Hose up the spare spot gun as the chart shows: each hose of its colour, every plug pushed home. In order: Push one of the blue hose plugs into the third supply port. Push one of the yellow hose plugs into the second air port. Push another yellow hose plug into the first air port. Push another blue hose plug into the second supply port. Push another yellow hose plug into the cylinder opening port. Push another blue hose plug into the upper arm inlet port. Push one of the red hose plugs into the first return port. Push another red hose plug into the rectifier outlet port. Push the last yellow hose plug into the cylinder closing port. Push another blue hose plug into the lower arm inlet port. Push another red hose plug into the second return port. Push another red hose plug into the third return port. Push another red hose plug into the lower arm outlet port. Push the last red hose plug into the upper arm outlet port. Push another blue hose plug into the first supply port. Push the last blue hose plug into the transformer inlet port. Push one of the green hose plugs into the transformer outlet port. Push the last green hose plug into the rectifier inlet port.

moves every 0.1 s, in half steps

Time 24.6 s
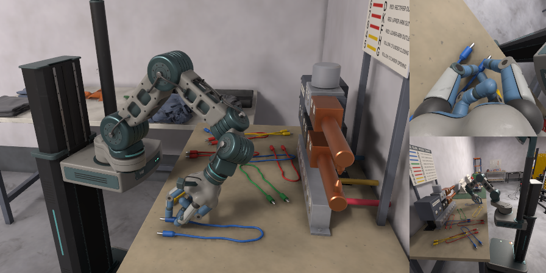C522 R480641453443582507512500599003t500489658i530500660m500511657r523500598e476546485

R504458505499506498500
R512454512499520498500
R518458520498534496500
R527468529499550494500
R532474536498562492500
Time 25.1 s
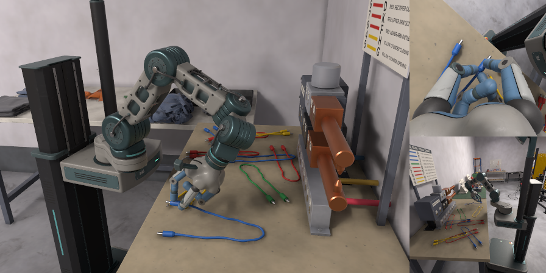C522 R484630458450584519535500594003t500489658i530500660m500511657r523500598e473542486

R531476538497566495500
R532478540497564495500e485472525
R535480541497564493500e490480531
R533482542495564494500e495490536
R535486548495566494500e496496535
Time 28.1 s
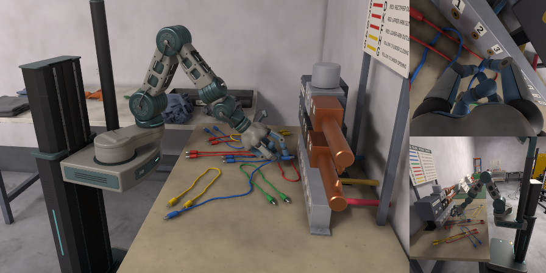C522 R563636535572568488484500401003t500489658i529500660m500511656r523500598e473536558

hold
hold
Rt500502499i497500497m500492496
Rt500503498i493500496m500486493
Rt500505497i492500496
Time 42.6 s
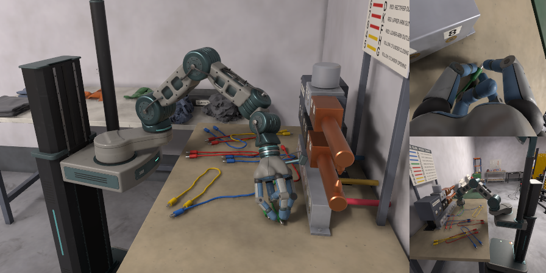C522 R548642456509582444401500484012t500485660i529500657m500515659r523500598e497551533

R479498437514508502500
R480498439514506502500
R482498438516506501500
R480500439516508501500
R481500440513508500500
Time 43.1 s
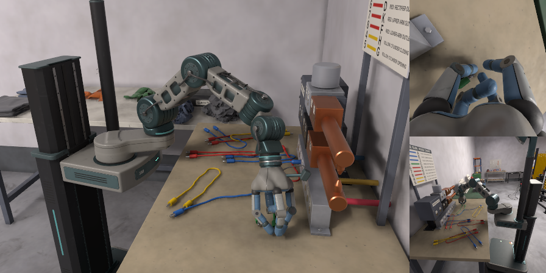C522 R543642440504589455400500491007t500487659i529500657m500512658r523500598e496553518

R483502450511506499500
R487502458509504500500
R489502463507504501500
R489502467506504499500
R491502476
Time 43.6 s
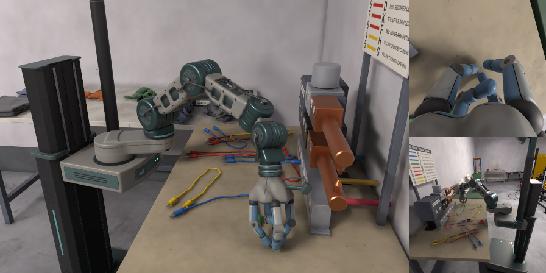C522 R539643430502592461400500496007t500487659i529500657m500512658r523500598e496556507

R492502484502502499500
hold
R501500497
hold
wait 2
Rt500495498i510500500m500506500
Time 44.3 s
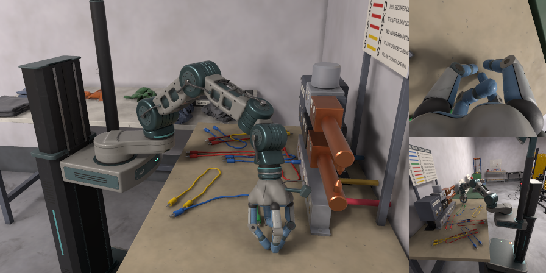C522 R539643428502592462400500496007t500487659i529500657m500512658r523500598e495557505

hold
Ri510500500m500505500
Ri510500500
Ri508500500
hold
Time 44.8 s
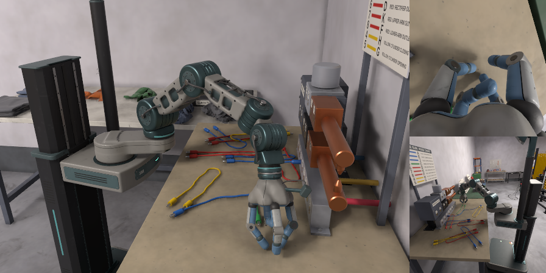C522 R539643429502592462400500496017t500482657i543500658m500518658r523500598e495557505

hold
hold
hold
R500490504
R499476512503500501500
R500454524509498500500
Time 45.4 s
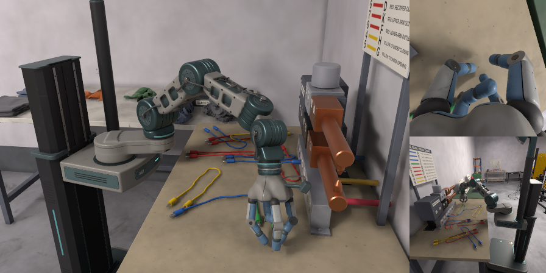C522 R539641430502593463400500496017t500482657i545500658m500518658r523500598e495555506

R504436538516496501500
R508430560529492502500
R513436580539486504500e491486500
R517456598538482506500
R519476612531480505500
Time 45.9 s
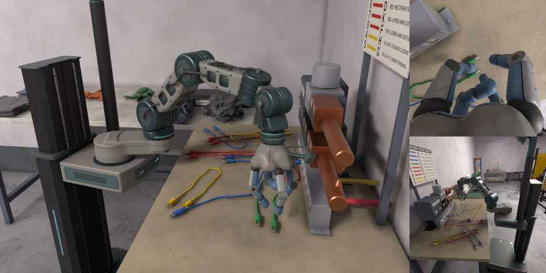C522 R542625451501599489401500485017t500482657i545500657m500518658r523500598e492550509

R522494622521480503500
R520506623512480503500
R518524611505482502500
R515538590503486501500
R509546558502492499500
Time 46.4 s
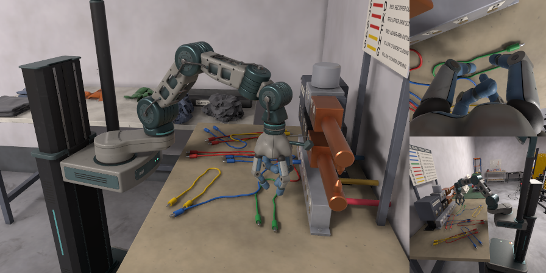C522 R547630479501600497405500470017t500482657i545500657m500518658r523500598e491545523

R504548531500494500500
R501538513
R502524504
R500512500
hold
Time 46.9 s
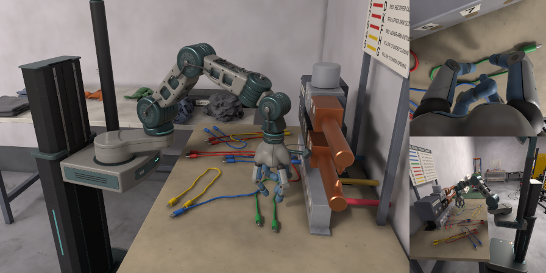C522 R547638482501600497405499468017t500482657i545500657m500518658r523500598e493547524

hold
hold
Rt500494500m500506500
hold
Rm500506500
hold
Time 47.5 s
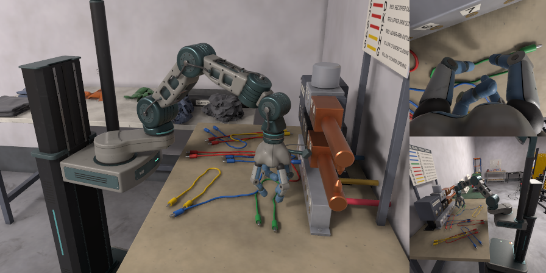C522 R547637482501600496405500468029t500476657i545500657m500524658r523500598e493547524

hold
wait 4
R500488500
R499472498500502500500
R491454486500508500500
R483446468502516499500
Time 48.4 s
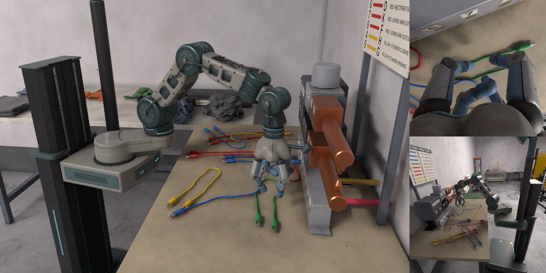C522 R547632481501600496405500470030t500476657i545500657m500524658r523500598e491545525

R468454440502530499500
R457470416500540500500
R454502411500542500500
R460530419500540500500
R472548445500528500500
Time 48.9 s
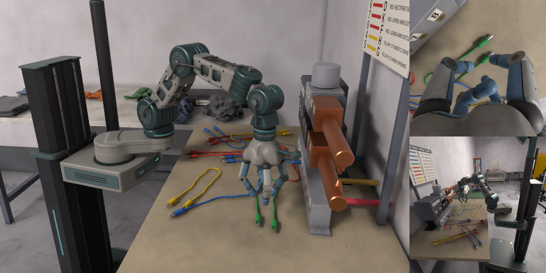C522 R536628461500600497400500503030t500476657i545500657m500524658r523500598e488545514

R485552467500516500500
R492542488
R498526496
R501512502
hold
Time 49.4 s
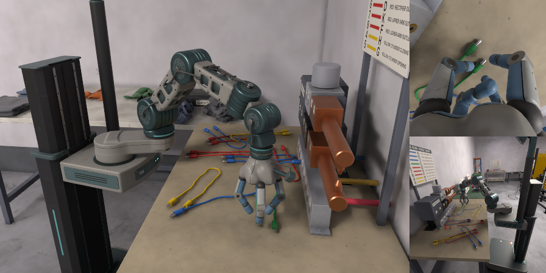C522 R534637457500600497401500510030t500476657i545500657m500524658r523500598e489549510

hold
hold
R500504500
R502510499e504510500
R502516499500498500500e506514499
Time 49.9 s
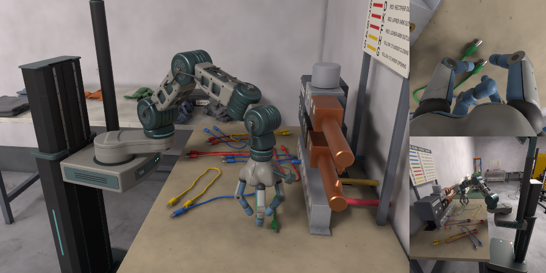C522 R535639457500600497400500510030t500476657i545500657m500524658r523500598e489549510

R502520499
R501522497
R501518497
R500512500
R500508500
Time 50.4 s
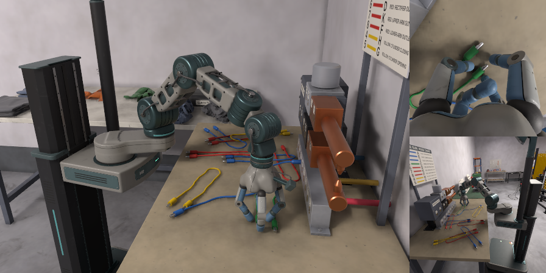C522 R535643457500600497400500509030t500476657i545500657m500524658r523500598e490552509

R500504500
hold
hold
Rt500512501m500492500
hold
Rt500511501
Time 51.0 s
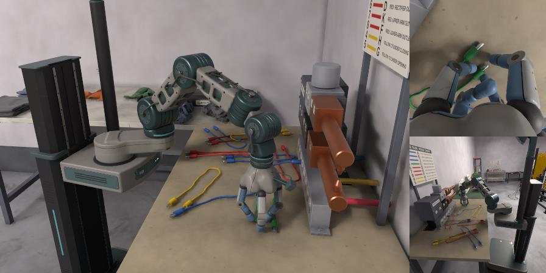C522 R535643457500600497400500509014t500486659i545500657m500519658r523500598e491552509

Rt500512499m500497500
Rt500514498m500498500
Rt500516495
Rt500515492
Rt500507493
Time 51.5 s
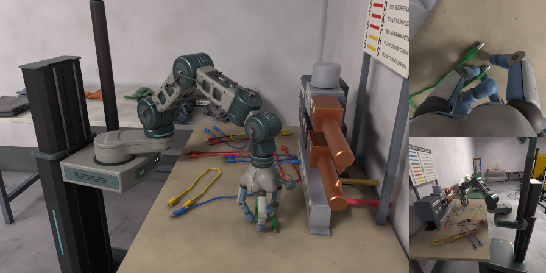C522 R535643457500600497400501509010t500495658i545500657m500523660r523500598e490552509

Rt500496498
Rt500489500
Rt500489499
Rt500491499
Rt500499500
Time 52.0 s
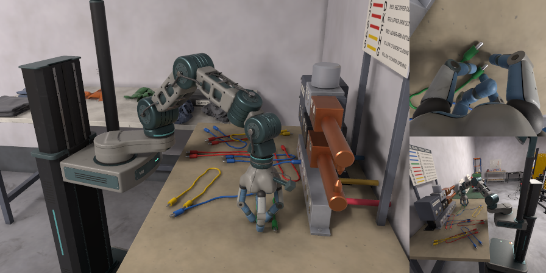C522 R535644457500600497400500509017t500482656i545500657m500518658r523500598e491552509

Rt500505501
Rt500508501
R499502498
R494502496500502500500t500508499
R484500490500504500500t500510498
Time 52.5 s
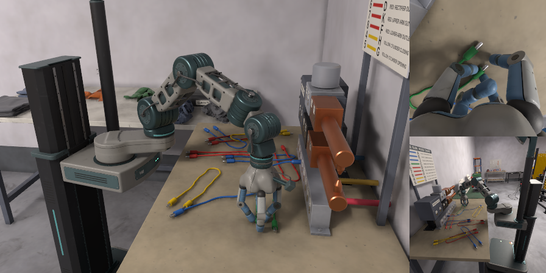C522 R534643456500600497400500510011t500489659i545500657m500519659r523500598e490552509

R474498481500508500500t500512496
R466496474500512500500t500512495
R463496473500514500500t500509494
R461494472500514500500t500505494
R458494471500514500500t500498496
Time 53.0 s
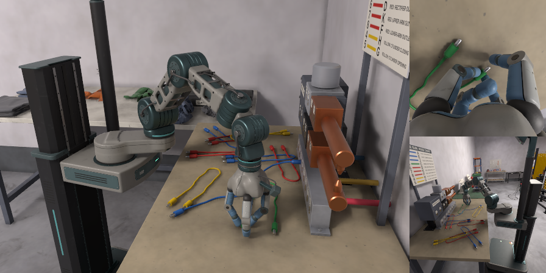C522 R526643451500600497402500519010t500496656i545500657m500525661r523500598e486550506

R457494469501516502500t500494497
R454498467501516502500
R450498464500518500500t500497505
R446500464500518500500t500508501
R446500464498518501500t500506502
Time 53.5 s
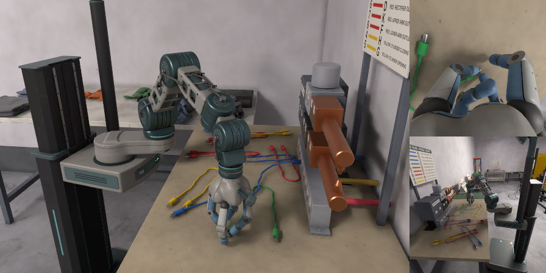C522 R512642441499600497407500536006t500493657i545500657m500517658r523500598e481549501

R446500461498520501500t500501501
R447498463500520500500t500496502
R446500461500518500500t500496501
R447500463500518500500
R448500465500518500500
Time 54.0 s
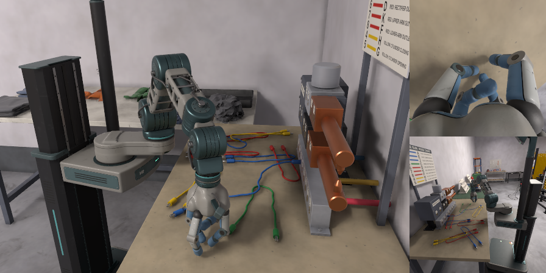C522 R497642431498600497415500552007t500491657i545500657m500517658r523500598e475549495

R452500467500518500500
R457502469500516500500
R464504475500512500500
R470504479500510500500
R474504481500508500500
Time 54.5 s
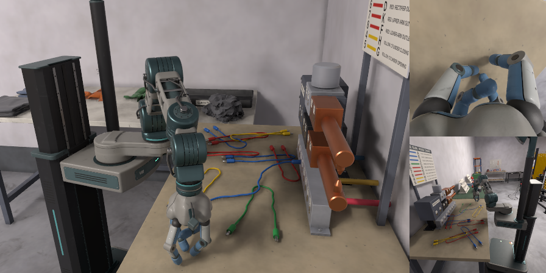C522 R487642423498600497422500562007t500491657i545500657m500517658r523500598e471550490

R481502487500506500500
R489502492500504500500
R496500495
hold
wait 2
Rt500492500m500501499
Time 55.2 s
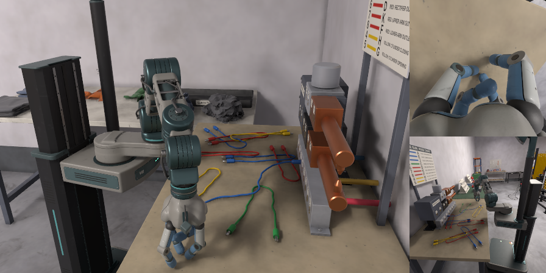C522 R485643422498600498423500564007t500491657i545500657m500517658r523500598e469550488

hold
Rt500493500m500501500
hold
hold
hold
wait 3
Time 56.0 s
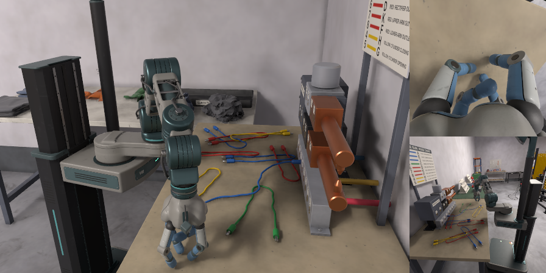C522 R485643422498600498423500564017t500482657i545500657m500518658r523500598e469550488

R501488502
R500474504
R498454514
R496440529504498498500
R493436556507496497500
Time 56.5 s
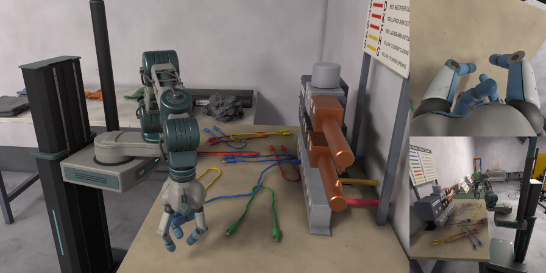C522 R485632426499600499423500563017t500482657i545500657m500518658r523500598e468546492

R487442581508494494500
R485456604508494494500
R482472617509492496500
R481488626507492497500
R480498628504492498500
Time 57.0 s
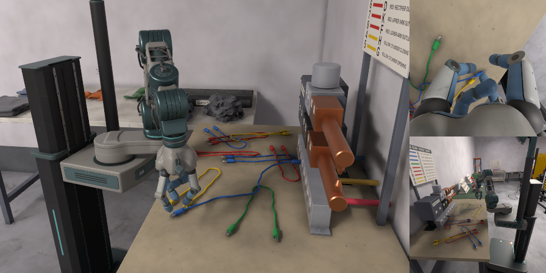C522 R481624452503600504419501559017t500482657i545500657m500518658r523500598e463534516

R481506630503492501500
R481512626503492501500
R483522610503492501500
R485534591503494501500
R491542561503496501500
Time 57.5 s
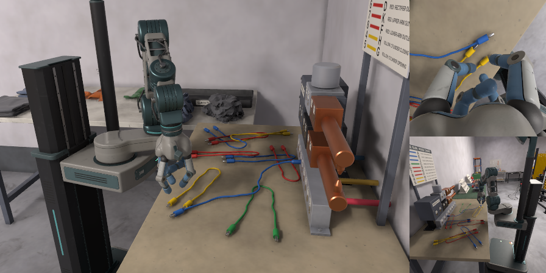C522 R476630484504600505415501553017t500482657i545500657m500518658r523500598e458529541

R496544533
R498536514501498502500
R500524504
R500512500
hold
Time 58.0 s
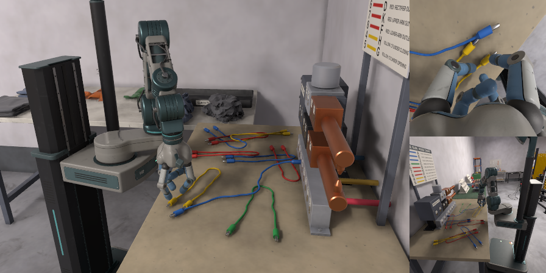C522 R476637487503600505414500552017t500482657i545500657m500518658r523500598e459530540

hold
hold
Ri504500500
hold
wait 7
R500504500
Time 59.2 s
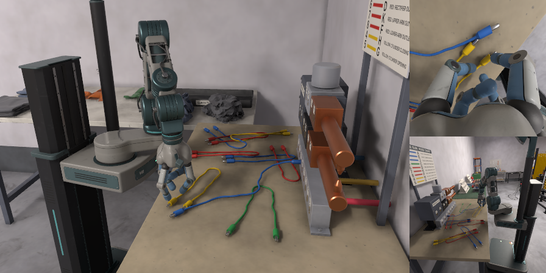C522 R476637487503600505414500552017t500482657i549500657m500518658r523500598e459530540

R497510499e498508496
R496518497
R497520499501502497500
R499520498
R499516498500500500500
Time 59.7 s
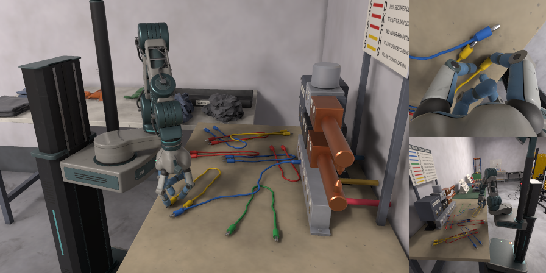C522 R475641486504600506415500553017t500482657i550500657m500518658r523500598e459531538

R500512500
R501508502
R501508502
hold
hold
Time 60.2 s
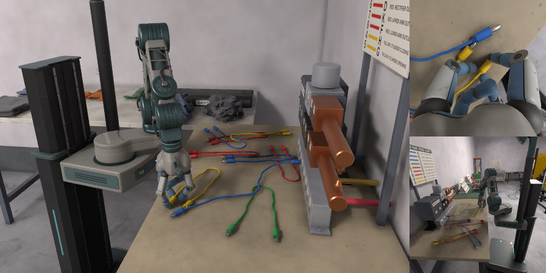C522 R475642486503600505415500552017t500482657i550500657m500518658r523500598e459531537

hold
hold
hold
hold
R500500500504500498500
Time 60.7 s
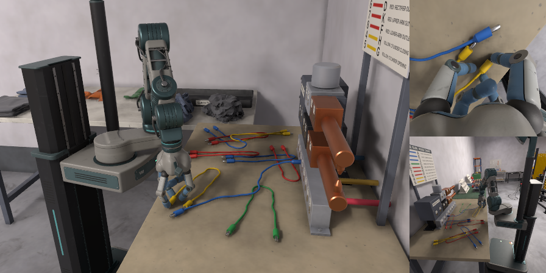C522 R475642486503600505415500552017t500482657i550500657m500518658r523500598e459531537

R500498500507500497500
hold
hold
hold
Rt500502500m500498500
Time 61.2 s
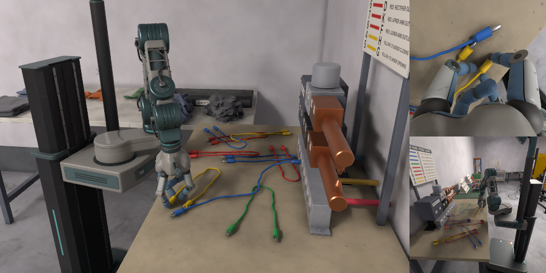C522 R475642486504600508415500552017t500482657i550500657m500518658r523500598e459532535

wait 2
Rt500502500m500498499
Rt500502500m500497499
hold
Rt500502500
Rt500502500m500498499
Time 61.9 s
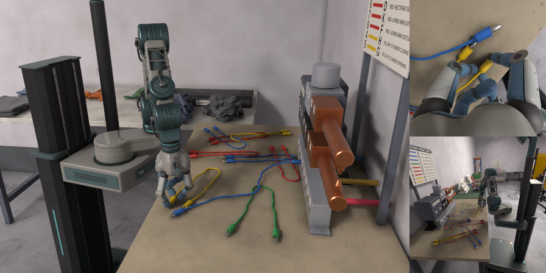C522 R475642486504600508415500552008t500487657i550500657m500514657r523500598e459532535

Rt500502500i499500500m500498499
Rt500502500i499500500m500498499
Rt500502500i499500500
Rt500502500i499500500m500498499
Rt500502500i500500501
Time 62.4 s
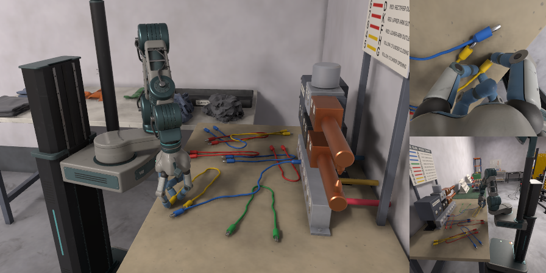C522 R475642486504600508415500552005t500489658i550500657m500513657r523500598e459532535

Ri500500501
Ri499500500
Ri500500499
R500502500499500498500
R501502502493500503500
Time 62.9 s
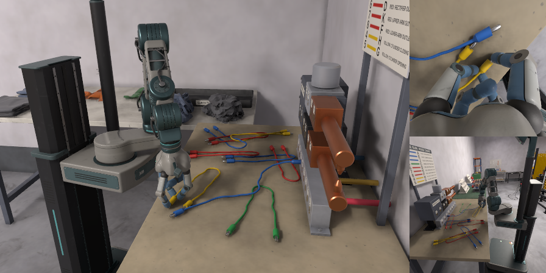C522 R475642486504600507415500552005t500490658i550500657m500513657r523500598e459531536

R502502504485500509500
R503502507469500519500m500498499
R504502509455500527500
R505502511445500534500
R506502508442500536500
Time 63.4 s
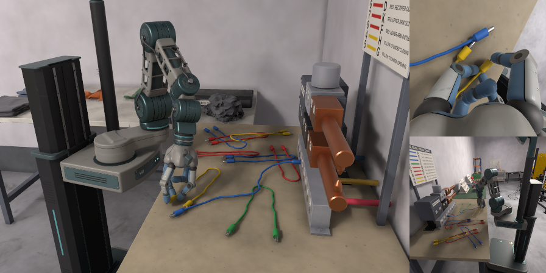C522 R475643487483594472415500552005t500490658i550500657m500513657r523500598e461531548

R505502506442500536500
R505502506444500535500
R507500506455498527500
R506500504468498517500
R501500502482500508500
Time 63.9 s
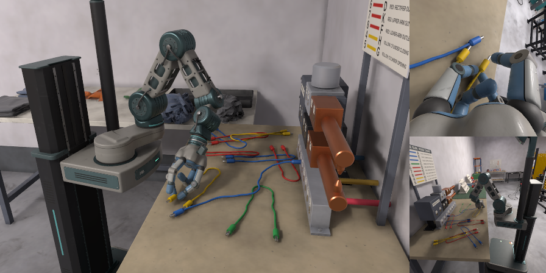C522 R476643488463571439415500552005t500490658i550500657m500513657r523500598e476539554

R500502500
hold
hold
hold
R500496500m500490496
R500492500
